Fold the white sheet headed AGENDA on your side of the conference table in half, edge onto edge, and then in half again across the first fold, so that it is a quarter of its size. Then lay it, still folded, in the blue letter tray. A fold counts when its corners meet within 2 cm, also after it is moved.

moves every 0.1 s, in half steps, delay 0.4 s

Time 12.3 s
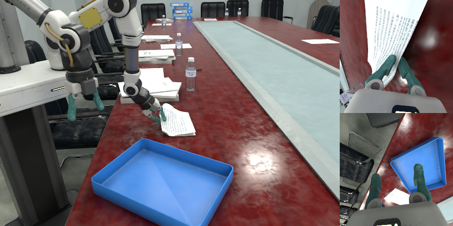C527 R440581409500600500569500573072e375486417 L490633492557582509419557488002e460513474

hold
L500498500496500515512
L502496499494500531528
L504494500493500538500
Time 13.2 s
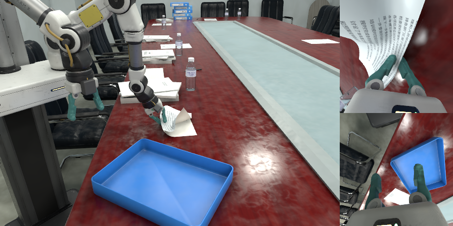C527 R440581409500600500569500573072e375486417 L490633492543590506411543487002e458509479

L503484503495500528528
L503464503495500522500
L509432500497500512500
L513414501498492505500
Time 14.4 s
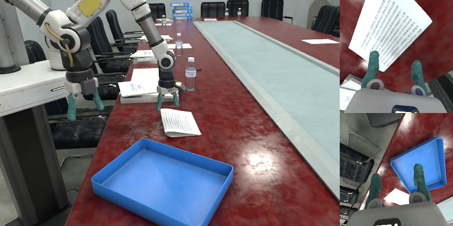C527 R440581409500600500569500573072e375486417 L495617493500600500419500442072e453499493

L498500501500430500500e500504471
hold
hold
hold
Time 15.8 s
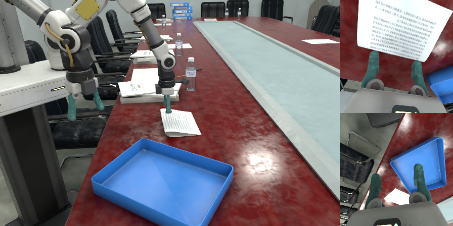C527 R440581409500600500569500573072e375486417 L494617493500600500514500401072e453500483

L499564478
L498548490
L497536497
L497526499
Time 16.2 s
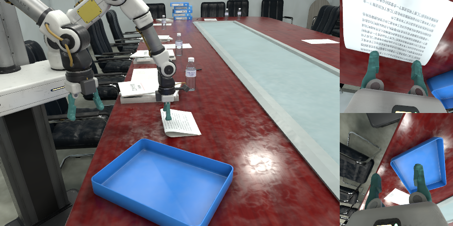C527 R440581409500600500569500573072e375486417 L494625489499600500514500401072e456504482

L497520499
L498512501
L498508501500500500490
hold
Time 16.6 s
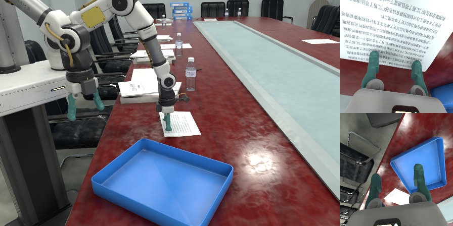C527 R440581409500600500569500573072e375486417 L494634487500600501512501401072e460512480

L498506501500500500490
L498504501
L498506501500500500490
L498506501500500500490
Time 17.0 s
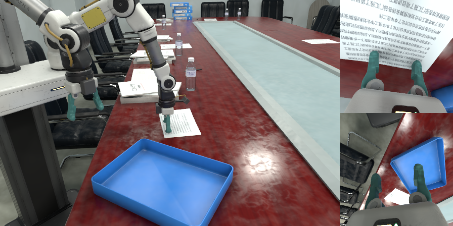C527 R440581409500600500569500573072e375486417 L494636487500600500512500401072e461513481

hold
L498506501501500502492
L498508501501500502490
L498508501
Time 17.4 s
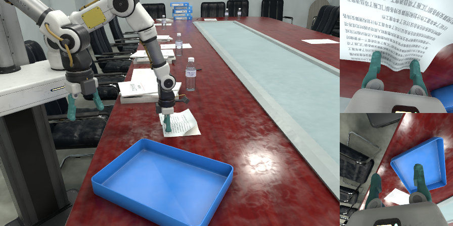C527 R440581409500600500569500573072e375486417 L494635487500600500512500401063e461513481

hold
L498508501500500500500
L498508501500500500490
L498508501500500500490
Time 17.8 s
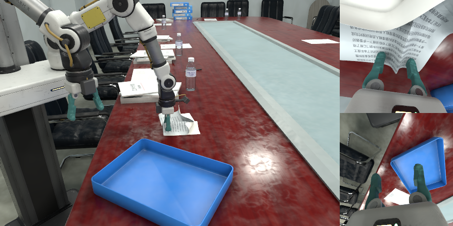C527 R440581409500600500569500573072e375486417 L494635486500600500512500401046e461513480

hold
hold
hold
hold
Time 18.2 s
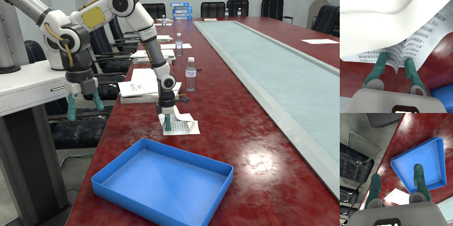C527 R440581409500600500569500573072e375486417 L494635487500600500512500401037e461513481

hold
L496502502500500500515
L496494502500500500535
L498478501
L501462502
L512450501
L521450502
L516466502
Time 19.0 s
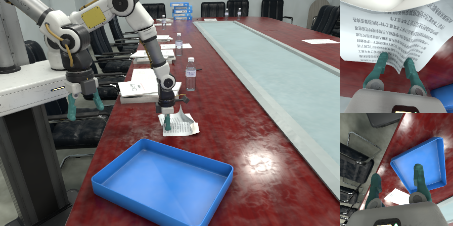C527 R440581409500600500569500573072e375486417 L494634487500600500512500401037e460512481

L505486502
hold
hold
hold
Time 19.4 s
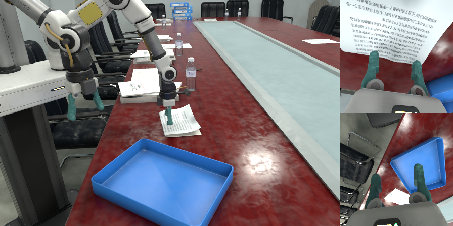C527 R440581409500600500569500573072e375486417 L496625487501600500512500401072e457506480

hold
hold
L519520503
L537538505
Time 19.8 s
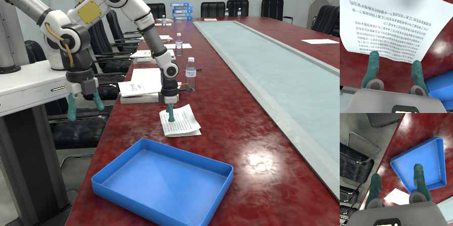C527 R440581409500600500569500573072e375486417 L497624487500600500512500401072e456505480

L535546504
L521540502500500500500
L509532500
L503526501
L500522500
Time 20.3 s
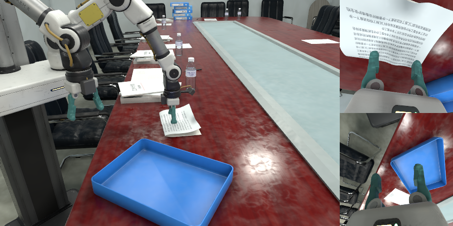C527 R440581409500600500569500573072e375486417 L502628488500600500512500401072e460512480

L498520501
L498512501
L496508502500500500490
L498506501500500500490
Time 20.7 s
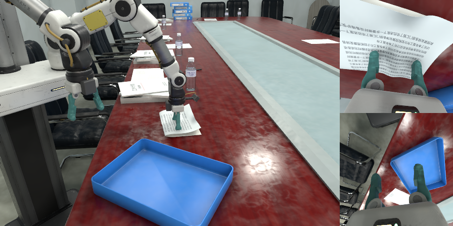C527 R440581409500600500569500573072e375486417 L504634488500600500512500401072e463516480

L498504501500500500490
hold
L496504502500500500490
L496504500500500500490
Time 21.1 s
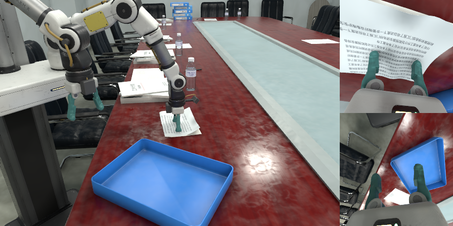C527 R440581409500600500569500573072e375486417 L504636488500600500512500401072e463518481

L497506499500500500490
L497506499501500502490
L498508501501500502493
hold
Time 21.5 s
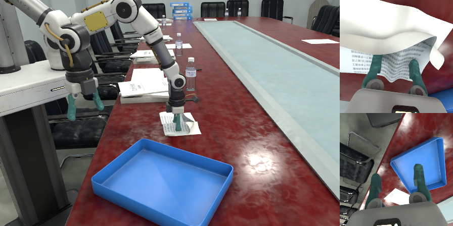C527 R440581409500600500569500573072e375486417 L504635488500600500512500401056e463517481

hold
hold
hold
L496508502500500500518
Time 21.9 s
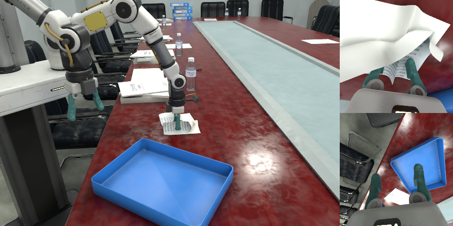C527 R440581409500600500569500573072e375486417 L504635488500600501512501401042e463517480

L496506502
hold
L497506499
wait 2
L498504501500500500512
L498500501
L498484501
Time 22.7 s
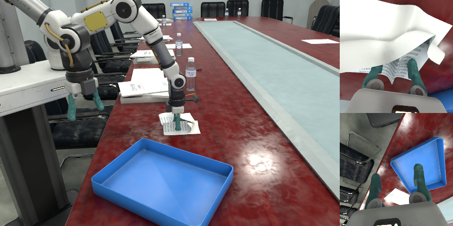C527 R440581409500600500569500573072e375486417 L504635488500600501512501401059e463517480

L500458500
L510438502
L521426504
L523440503
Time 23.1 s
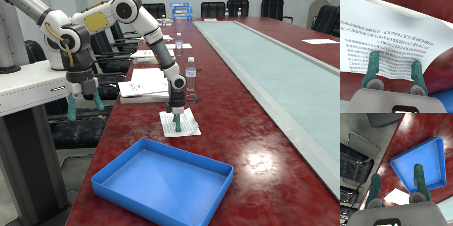C527 R440581409500600500569500573072e375486417 L504635488500600500512500401072e463517480

L514468502
hold
L500500500
hold
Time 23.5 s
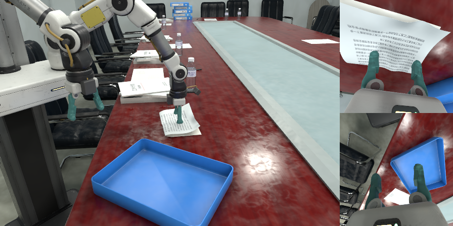C527 R440581409500600500569500573072e375486417 L506624488500600500512500401072e459510480

hold
L530516504
L561532508
L561550508
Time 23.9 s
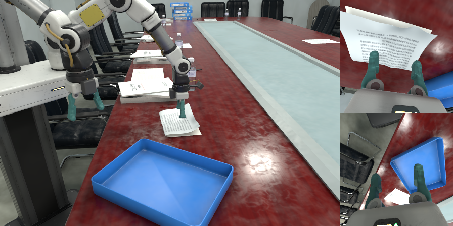C527 R440581409500600500569500573072e375486417 L508620488500600501512501401072e458508480

L537556505
L517552503499500498500
L507542501
L502534499
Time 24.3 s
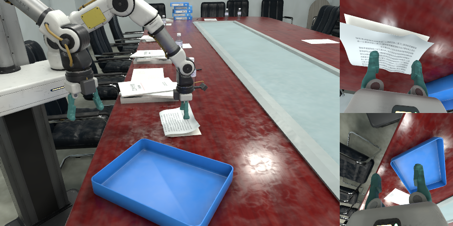C527 R440581409500600500569500573072e375486417 L514623489500600501512501401072e461514481

L497528499
L496516502
L496508502500500500490
L498506501500500500490
